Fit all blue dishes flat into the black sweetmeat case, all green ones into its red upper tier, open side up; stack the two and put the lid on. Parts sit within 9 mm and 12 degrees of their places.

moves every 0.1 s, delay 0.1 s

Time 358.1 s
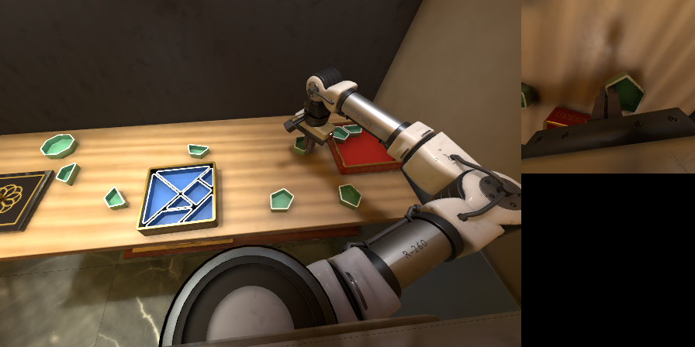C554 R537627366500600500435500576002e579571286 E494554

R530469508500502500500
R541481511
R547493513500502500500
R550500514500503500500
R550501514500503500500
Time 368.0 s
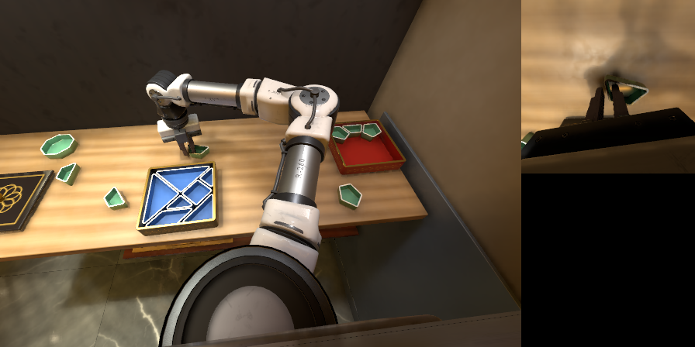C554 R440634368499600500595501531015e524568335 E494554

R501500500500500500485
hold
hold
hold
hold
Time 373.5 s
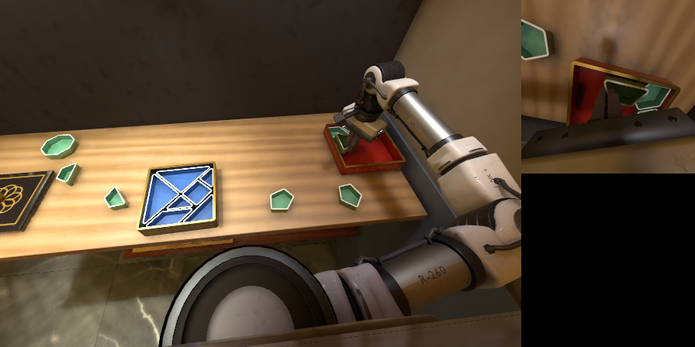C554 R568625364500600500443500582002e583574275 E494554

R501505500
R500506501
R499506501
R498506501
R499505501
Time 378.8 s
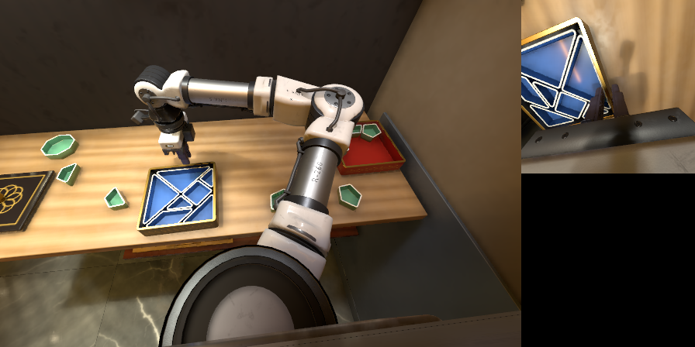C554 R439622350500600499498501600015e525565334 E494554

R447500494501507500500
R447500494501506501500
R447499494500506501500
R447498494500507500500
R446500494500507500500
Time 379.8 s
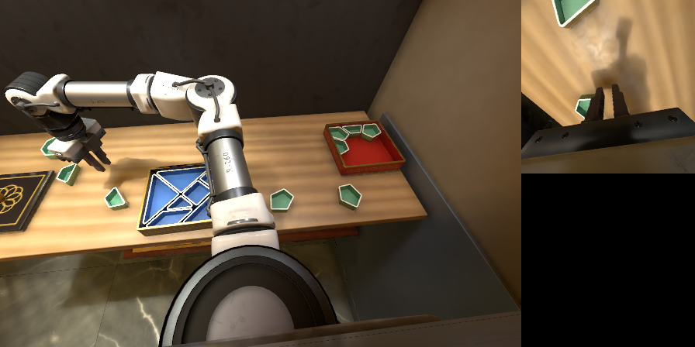C554 R381622344501600500524500597015e468564334 E494554

R447501493501506501500
R449501493501506501500
R456503493500506500500
R465505495500505500500
R478508497
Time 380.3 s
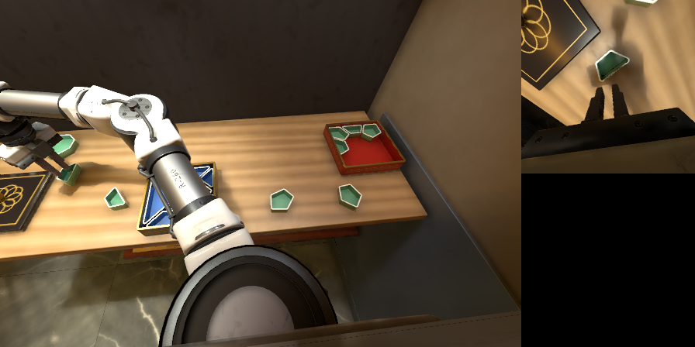C554 R355623339500600499535501594015e441567319 E494554

R489510500501501501500
R496507501
hold
R500500501
hold
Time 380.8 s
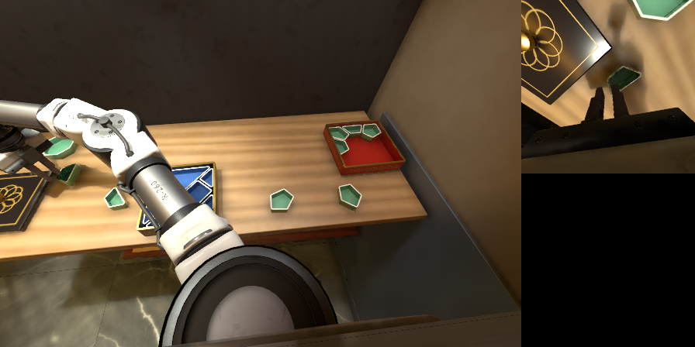C554 R350626339500600500537500593015e438568317 E494554

R500501501
R500504501
R500508500500501500500
R499512500
R499514500
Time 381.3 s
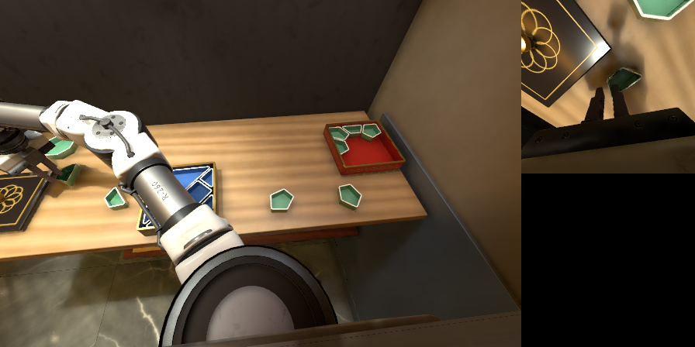C554 R350629339500600500538500593015e438570317 E494554

R500514500
R500512500
R500507501
R500504500
R500502500
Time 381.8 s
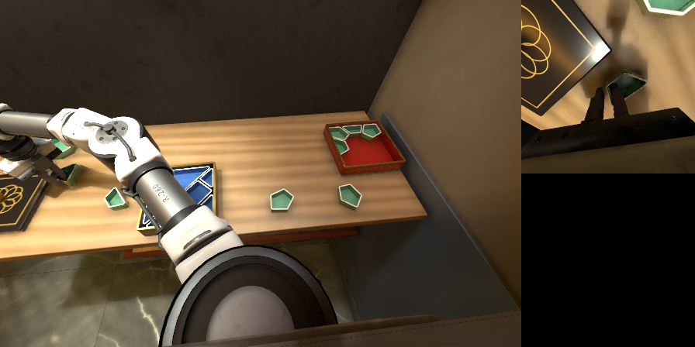C554 R350634339500600500538500593015e438573317 E494554

hold
R500500500500500500485
hold
hold
hold
hold
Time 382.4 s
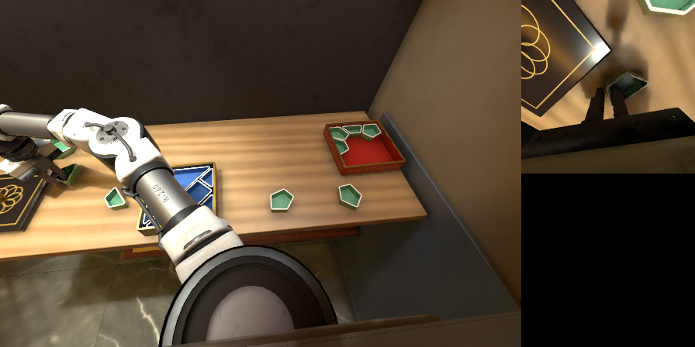C554 R350634339500600500538500593003e438573317 E494554

hold
hold
hold
R500489500
R502477500
R509466501
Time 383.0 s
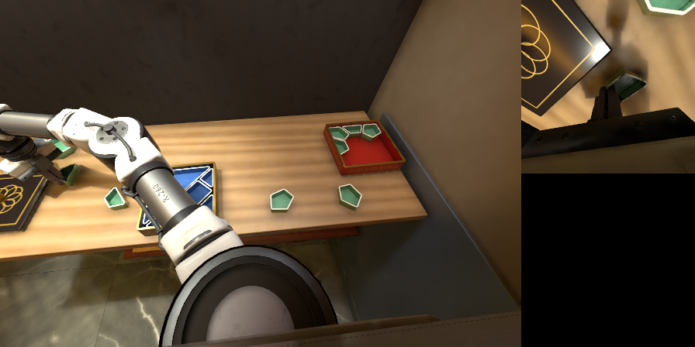C554 R350631339500600500538500593002e438570317 E494554

R519463503
R534472505
R546486506e549492530
R553496507e555499530
R555499507e555498525
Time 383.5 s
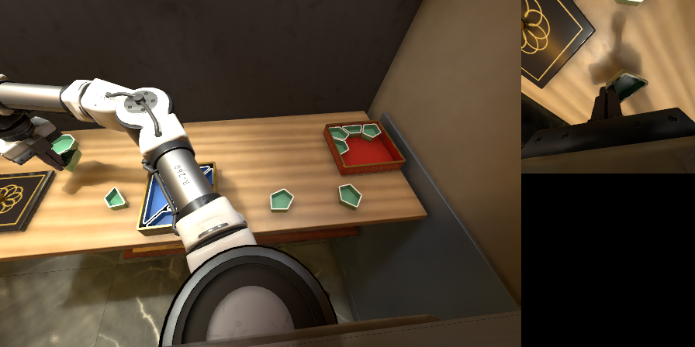C554 R367617342499600501538500593002e460563330 E494554

R554499506e553498520
R552500505e551500515
R551500506499499499500e550497510
R552501507e550498507
R553500507
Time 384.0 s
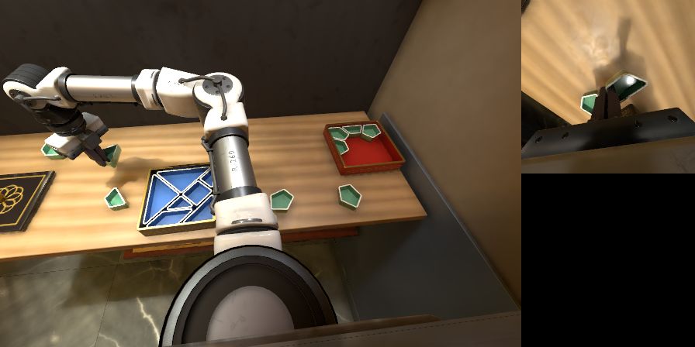C554 R395617345499600500537500593002e488562338 E494554

R554499507
R555500506
R555501506
R556502506
R557502507
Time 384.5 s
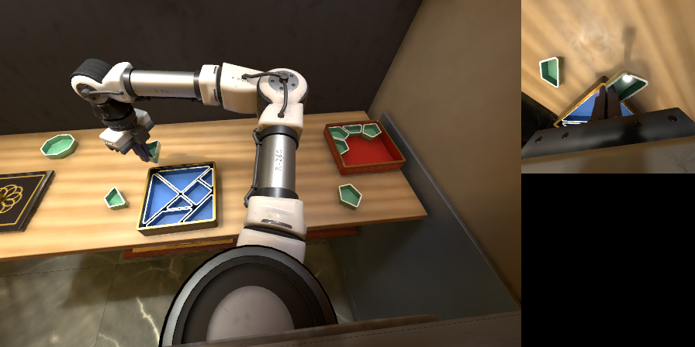C554 R424617348500600500537500593002e517562336 E494554

R556501507
R554501506
R554500506e548506479
R554500506
R553501507
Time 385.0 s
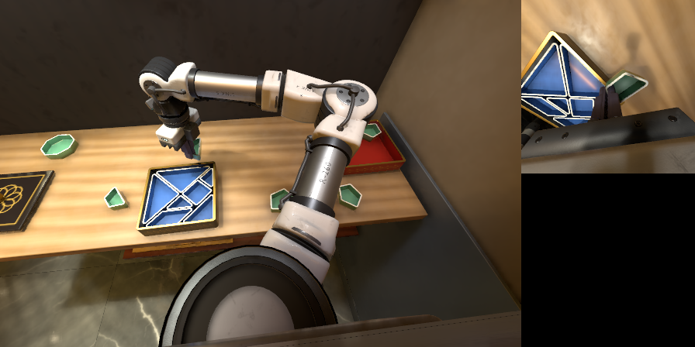C554 R455618352499600500537500593002e544564325 E494554

R552501507500499500500
R553499507
R554498507
R554498506
R554498506
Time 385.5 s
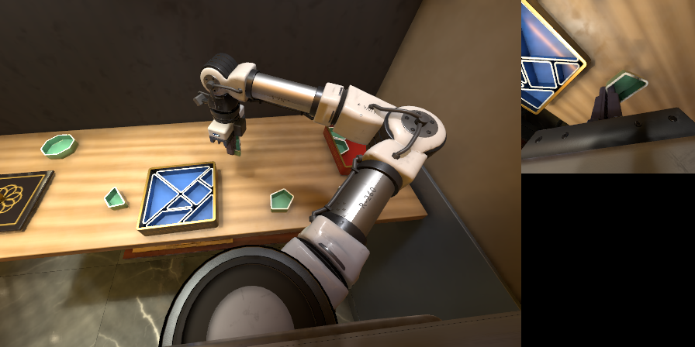C554 R484618356499600500536501593002e564565309 E494554

R554499506500500499500
R554500506
R554501506
R554502507e517507473
R554501507
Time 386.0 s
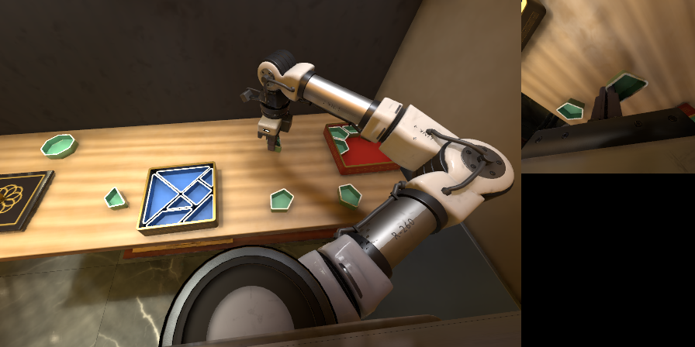C554 R513617359500600500536500593002e576567292 E494554

R554500507
R555500506
R555500506
R554499506
R554499506
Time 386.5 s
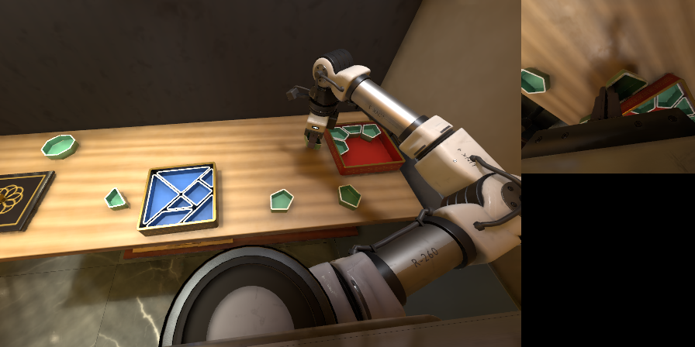C554 R543618362500600500536501593002e582569280 E494554

R554499506
R555499506500499500500
R555500506
R554500505
R552500506501500499500
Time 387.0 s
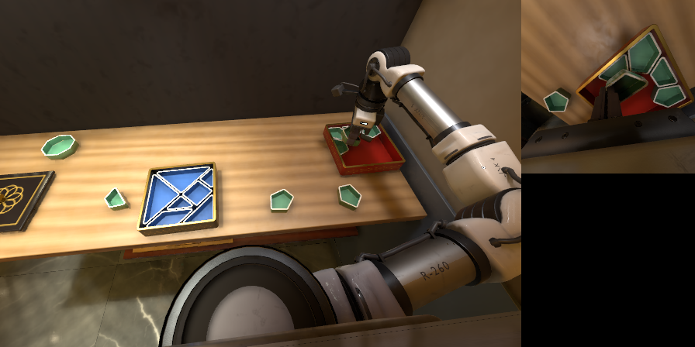C554 R573618365499600499535501594002e583569276 E494554

R550500506
R544501506
R535503505
R523506504
R512508502
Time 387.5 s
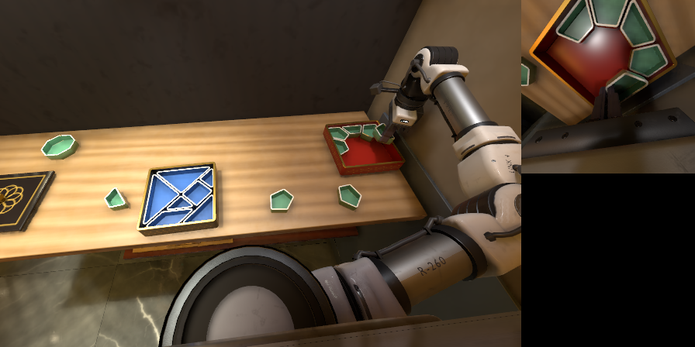C554 R596619368499600500535501594002e582569279 E494554

R505505501
hold
hold
R499500500
hold
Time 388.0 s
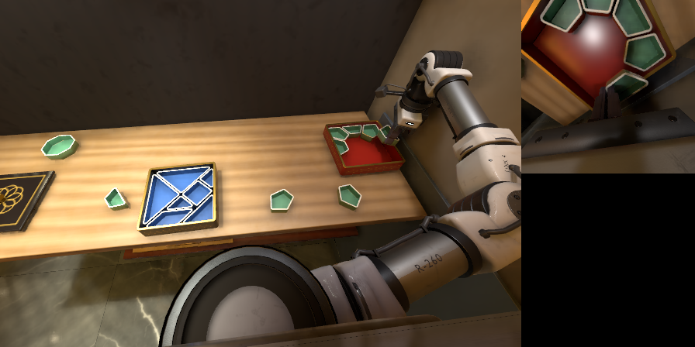C554 R598621368500600500535500594002e582570280 E494554

R499502500
R499503500e500504499
R499504500e500505499
R499505500e501505500
R500505500
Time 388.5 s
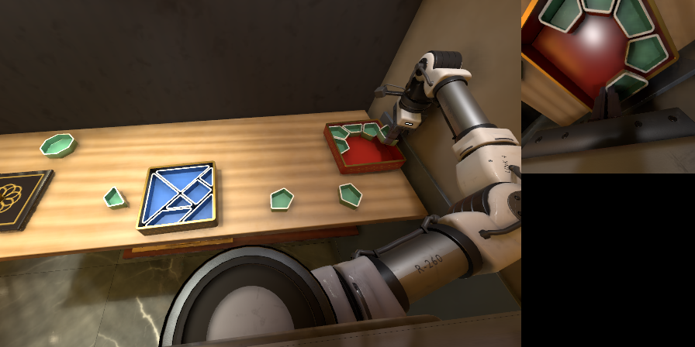C554 R598622368500600500535500594002e582571279 E494554

R500506500
R500508500
R500506500
R500505500
R500505500
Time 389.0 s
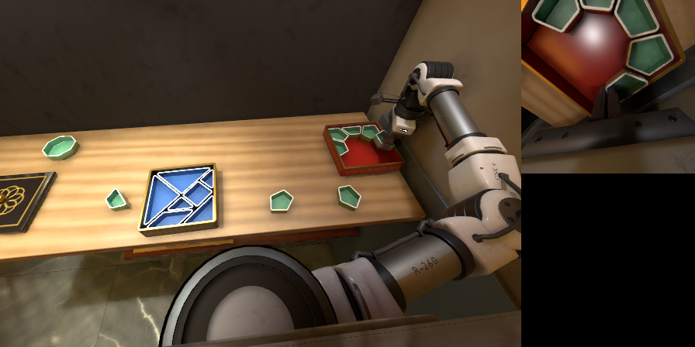C554 R598627368500600500535500594002e582574279 E494554

R500506500
R500506501
R501505501
R501505501
R501505502
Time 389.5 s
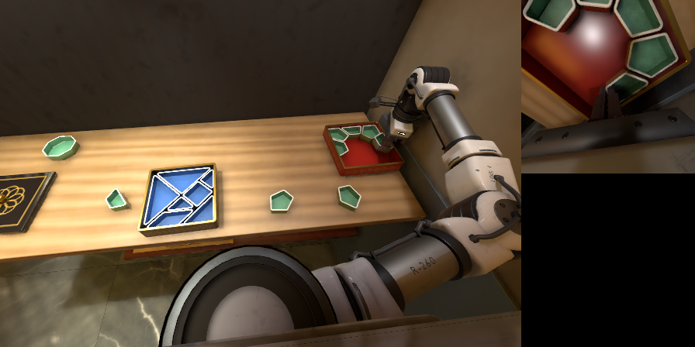C554 R598630369500600500535500594002e582576280 E494554

R500505502
R500505501
R500506501
R500505500
R500503500
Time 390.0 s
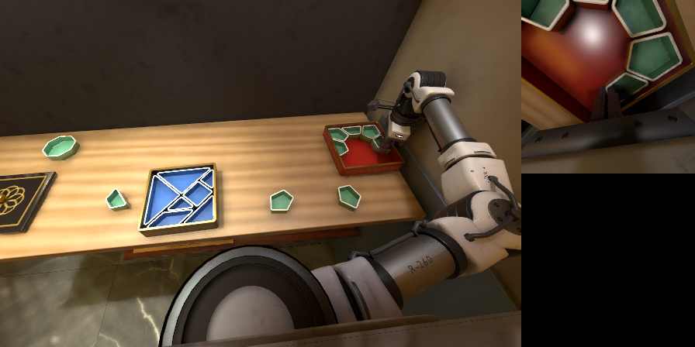C554 R598633369500600500535500594002e582577280 E494554

hold
hold
R500502500500500500514
R500502500500500500508
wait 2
R500501500
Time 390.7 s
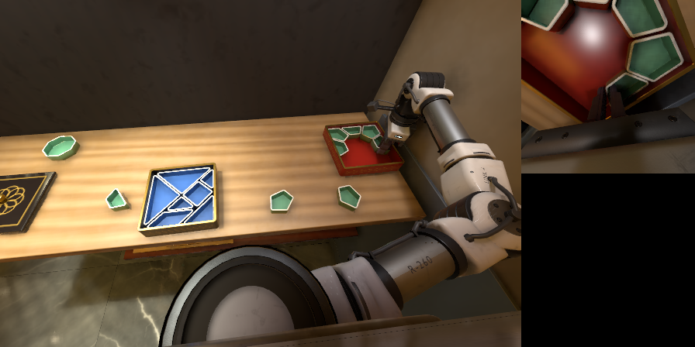C554 R598633369500600500535500594010e582577280 E494554

hold
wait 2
R500495500e501500501
R500490500e501499502
R500483500
R497479498500500500505
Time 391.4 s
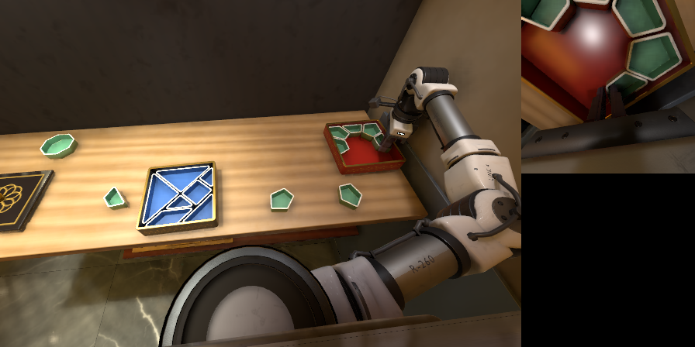C554 R598628369500600500535500594010e582574280 E494554

R481484489500503500500
R464490481500506500500
R456496476499507500500
R453499475499507500500
R453500475500507501500
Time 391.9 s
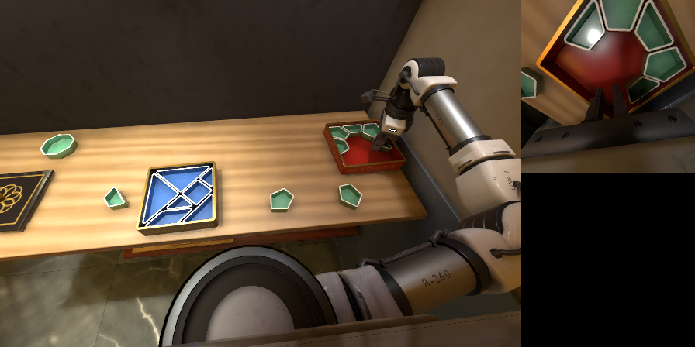C554 R583622361500600500542500591015e585572270 E494554

R453499475500508501500
R453498475499508501500
R452498475499508501500
R452499475500508501500e502504490
R451500474500507501500
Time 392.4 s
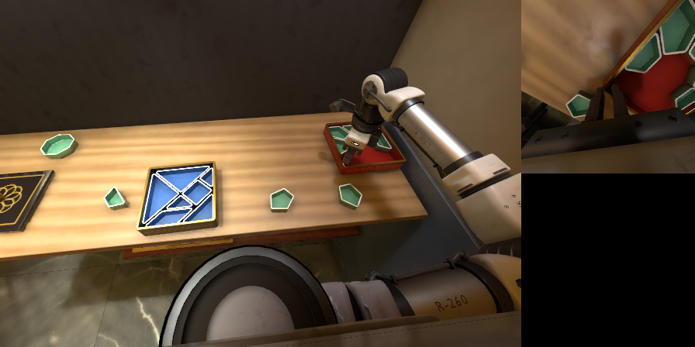C554 R557621348500600500555500583015e586572262 E494554

R451501474499507500500
R451502475499508500500
R452501476500508501500
R455501477500507501500
R461503479499506501500
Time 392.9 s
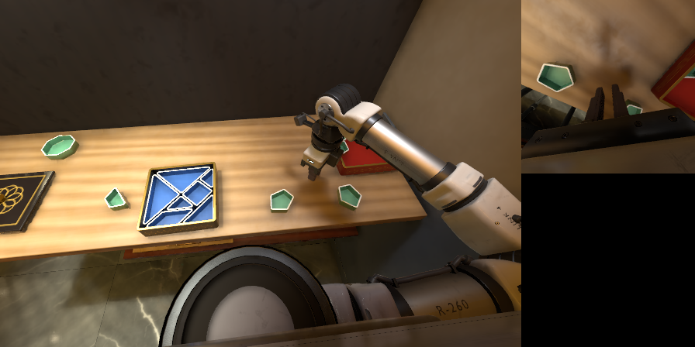C554 R531623334500600500566499575015e586572263 E494554

R468506482499505501500
R479509489
R489509494500502500500
R496506498
hold
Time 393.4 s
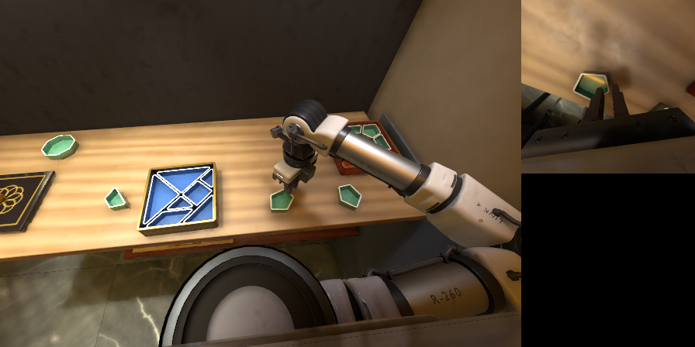C554 R519626327500600500571500570015e586573267 E494554

hold
R500500500
R500501500
R500505500
R500509500
R501512500
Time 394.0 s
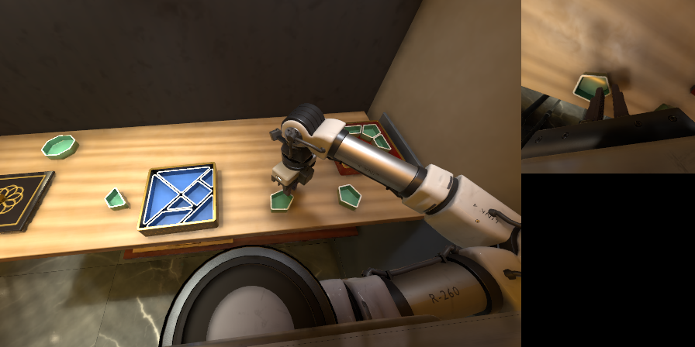C554 R519629328500600500571500570015e586574267 E494554

R501513500
R500512500
R500510499
R500507500
R500504501
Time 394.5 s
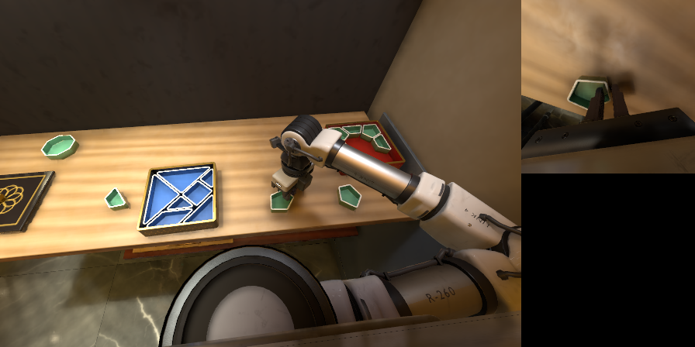C554 R519634327500600500571500570015e586577266 E494554

R500502501
R500501500
hold
R500500500500500501485
hold
hold
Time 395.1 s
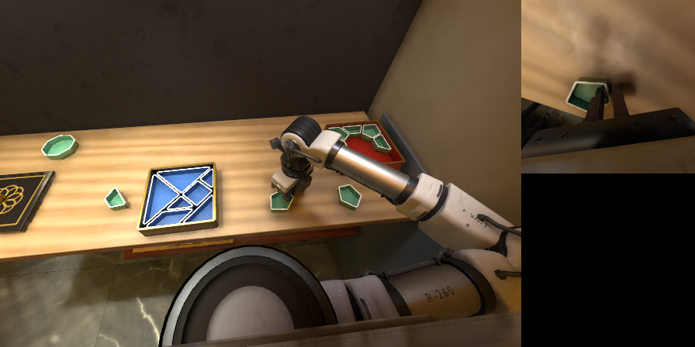C554 R519635328499600500571501570015e586578266 E494554

hold
hold
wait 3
R500497500
R501492500
R503480501
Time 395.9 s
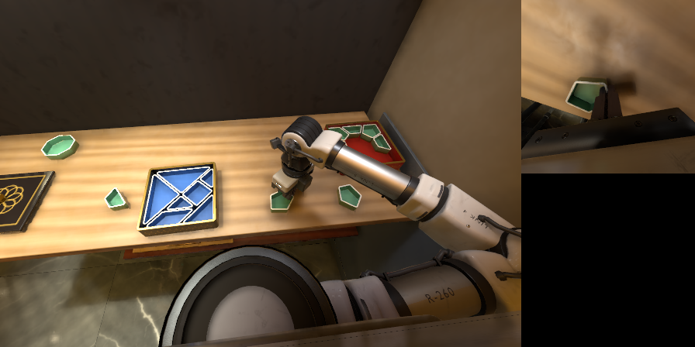C554 R519634328499600500571501570002e586577266 E494554

R507469504500499500500
R518466511
R530471519500498500500
R539483524500497500500
R544493528500497500500e500501498
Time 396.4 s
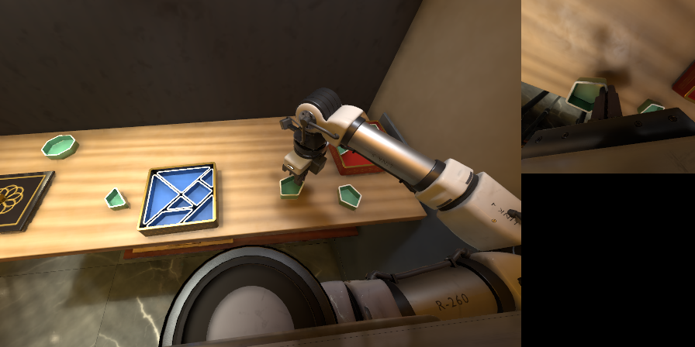C554 R529619334499600500569501572002e586570263 E494554

R546499529500497499500e500503501
R545500529500497499500e499504506
R545501529500497499500e499501507
R546502529500497500500e498500510
R546502529e498501511
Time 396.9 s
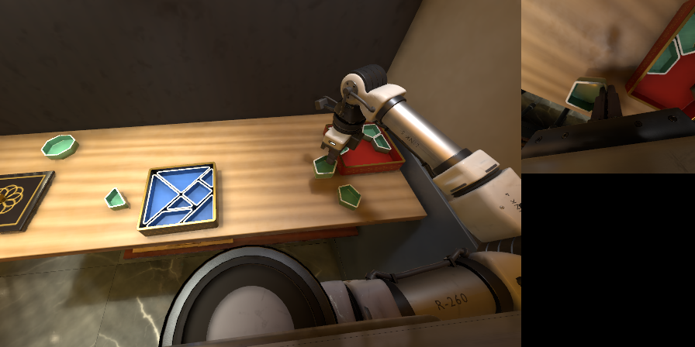C554 R554618349499600499565501576002e586571266 E494554

R544502528501498499500
R539503524501497499500
R532505520
R522506514500499499500
R511507508500499499500
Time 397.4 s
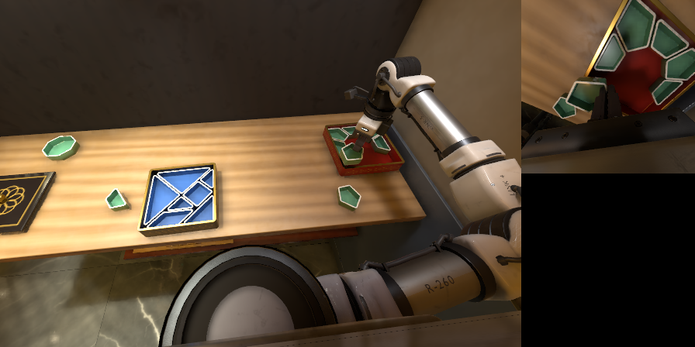C554 R575621362499600499562501578002e584572273 E494554

R504505504
hold
hold
hold
R499501499
R499502499
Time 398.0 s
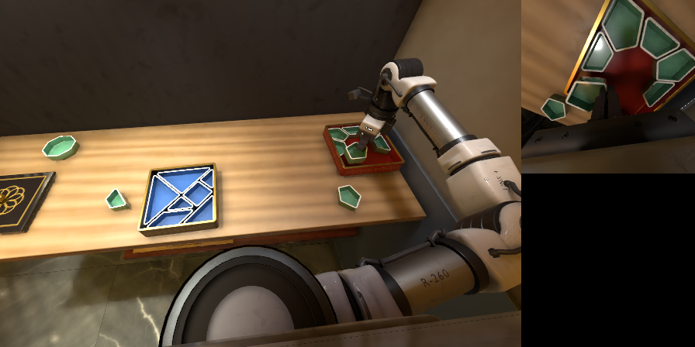C554 R576623363500600500562501579002e584573274 E494554

R499503499
R500504500
R500505500
R500506500
R500506500
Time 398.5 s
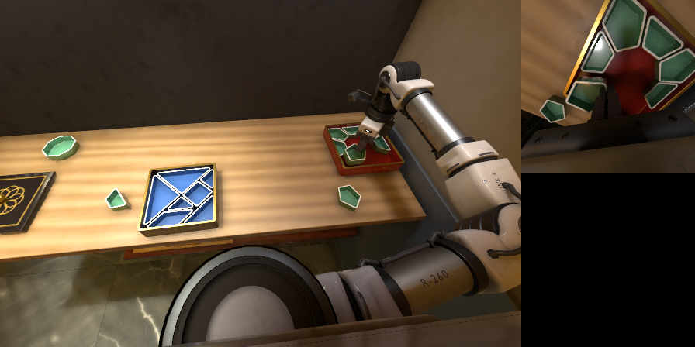C554 R576625363500600500562501579002e584574274 E494554

R500506500
R499505500
R499505500
R499505499
R499505499
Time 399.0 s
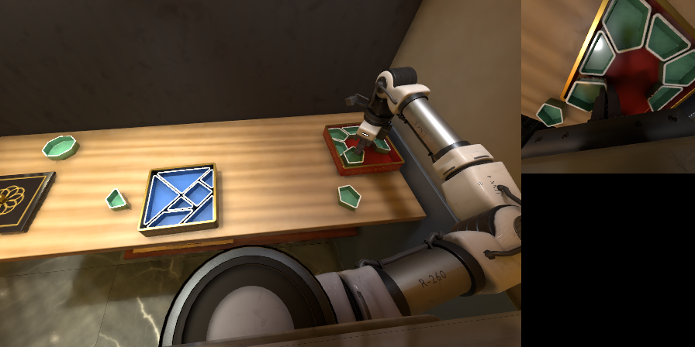C554 R576628363500600499562501579002e584576273 E494554

R499505499
R498505499
R498505499
R498505499
R499505498
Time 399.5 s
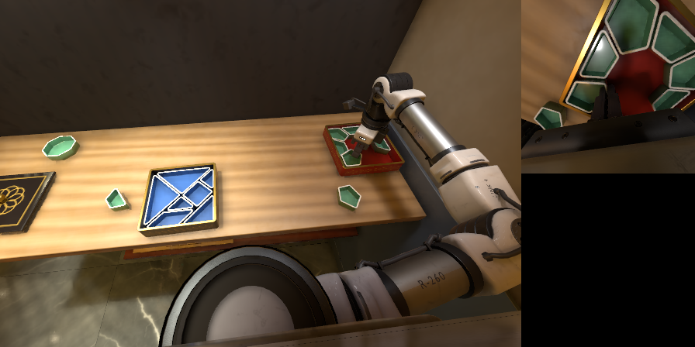C554 R575631363500600500562501579002e584577273 E494554

R499505499
R500505500
R500504500
hold
R500500500
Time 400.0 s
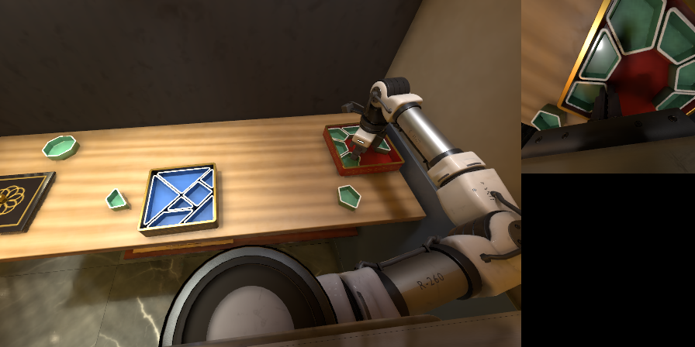C554 R575633362499600500562501579002e584578273 E494554

hold
hold
hold
hold
hold
R500500500500500500515
R500500500500500500508
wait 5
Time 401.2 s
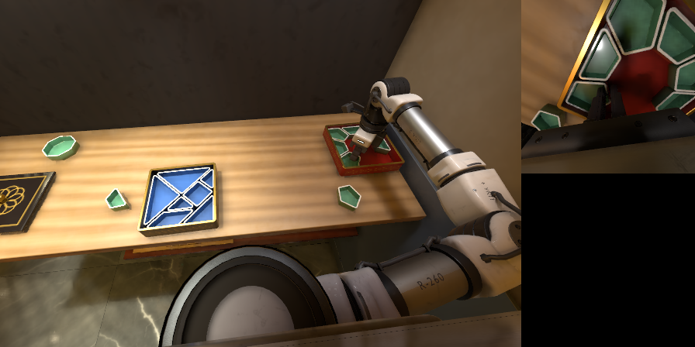C554 R575633362500600500562501579010e584578273 E494554

hold
R499495500e500501501
R499490499
R500483499
R497479498500500500490
R480485495
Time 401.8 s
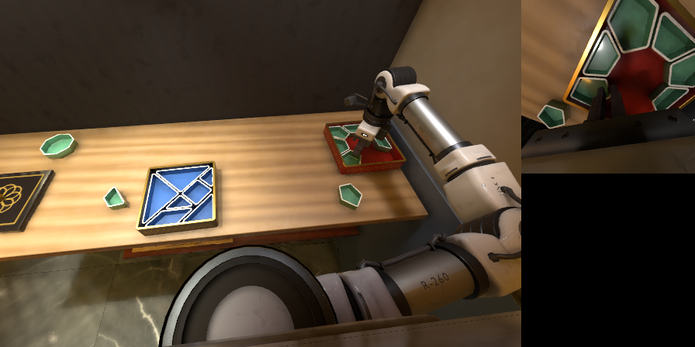C554 R574624362499600500562501579010e584573272 E494554

R461492491500501500500
R451496489500502500500
R448497488
R448499488500501500500
R448500488500502500500e497501510
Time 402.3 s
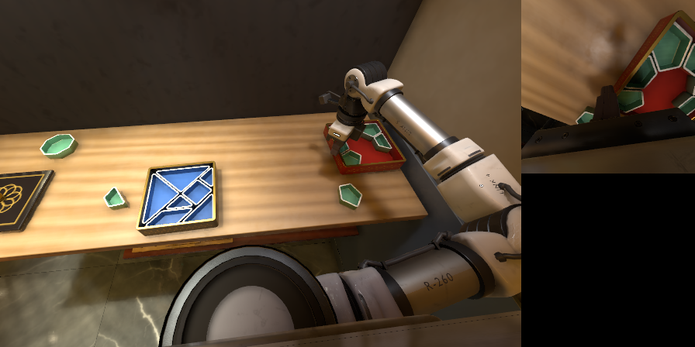C554 R549622356500600500563500577000e584571273 E494554

R448500488e496502513
R447501488499501501500e494502518
R447501489499501501500
R447502490500502501500
R447502490
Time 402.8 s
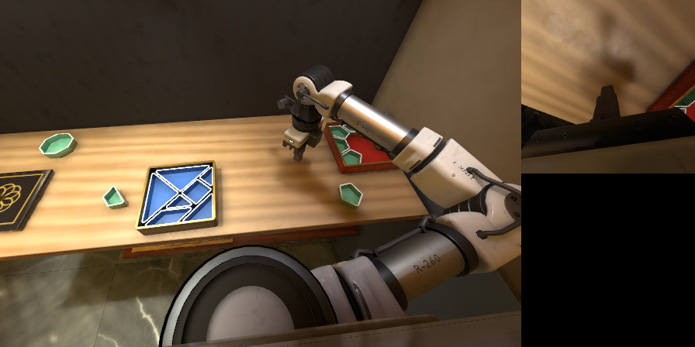C554 R520621350500600500566500575000e581571283 E494554

R447501490500501500500
R448500490500501500500
R448499489500502500500e482499533
R448499488
R447500488500501501500
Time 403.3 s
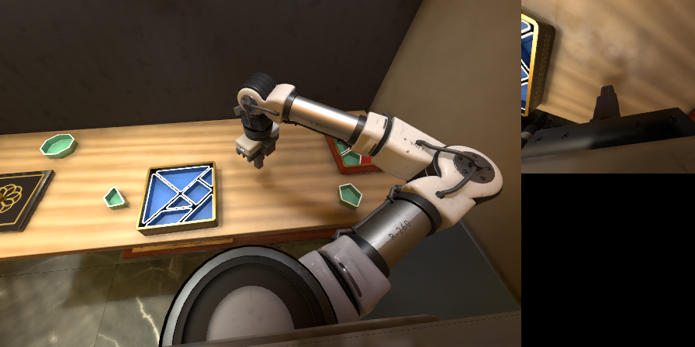C554 R492623344500600500568499574000e571570301 E494554

R448500488500502501500
R449499488
R449499489500501500500
R448500489500501500500
R447500489500502501500
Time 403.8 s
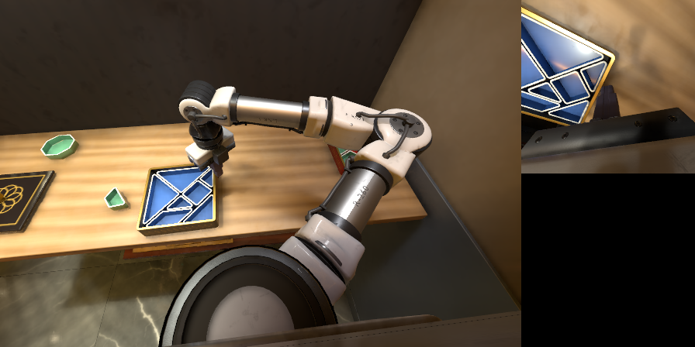C554 R463623338500600500570500572000e552567320 E494554

R447500489
R448500488500501500500
R448500488500501500500e448501524
R448500488500502501500e448502520
R448501488
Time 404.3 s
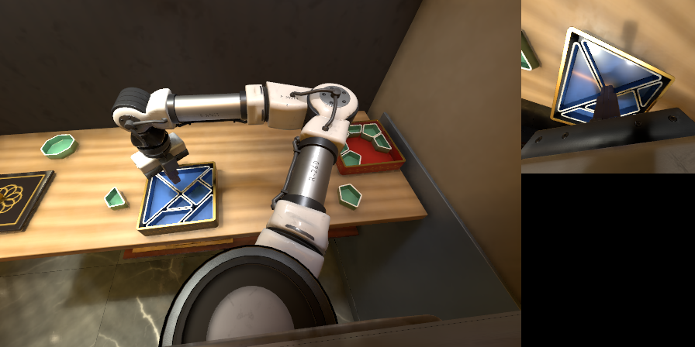C554 R435623331500600500572500569000e525566334 E494554

R449500488500501500500
R449499488500501500500
R449499489500502501500
R450500489
R457503490500501500500
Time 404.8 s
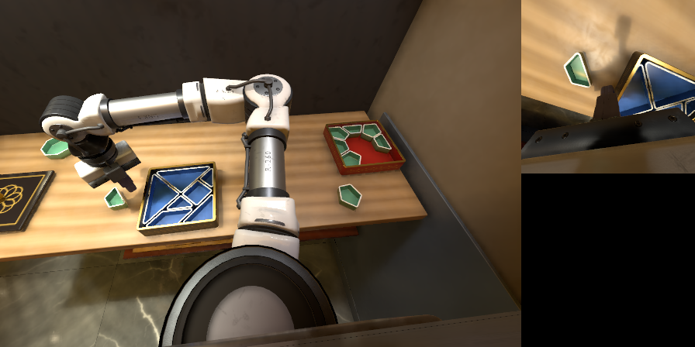C554 R407623325500600500574500568000e496565338 E494554

R466506492
R478509495
R488510498501501501500
R495506500
hold
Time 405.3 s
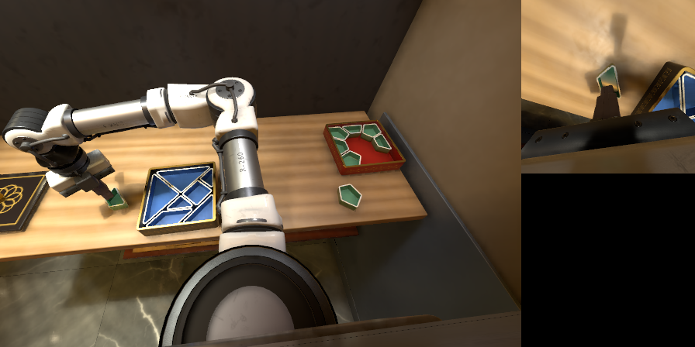C554 R396627323500600500575500567000e485566338 E494554

hold
R500504500
R500509501
R501512502
R501512501
R501511501
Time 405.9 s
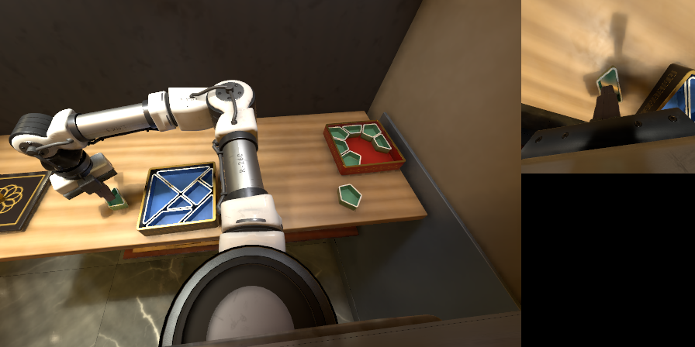C554 R396631323500600500575500567000e485569338 E494554

R500510501
R500507501
R500504500500500500516
hold
hold
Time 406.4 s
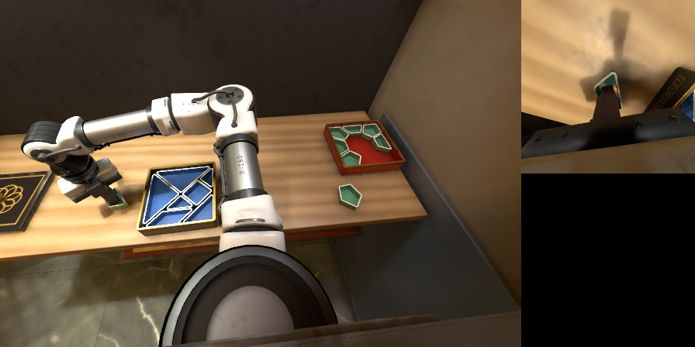C554 R396634323500600500575500567000e485570338 E494554

hold
hold
hold
hold
hold
R500497500
